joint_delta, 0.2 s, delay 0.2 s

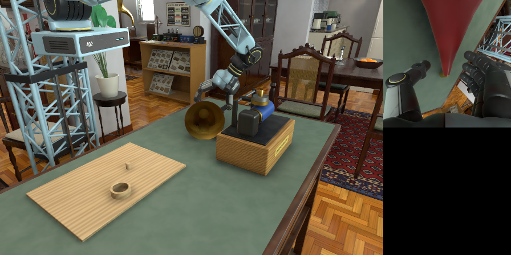R joints 24 76 53 94 -48 75 -141, 605 122 72, -55 -5 -84, -82 -14 55, 77, tips 0 -52 176, 30 47 178, 0 48 178, -30 47 178. Torso joints 678. Base. Camera 863 -894 446, -28 87 -41, 95 31 -1

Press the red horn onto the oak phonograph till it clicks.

R499512486514490474512470t500514500i500481500m500481500r500481500 B500500500
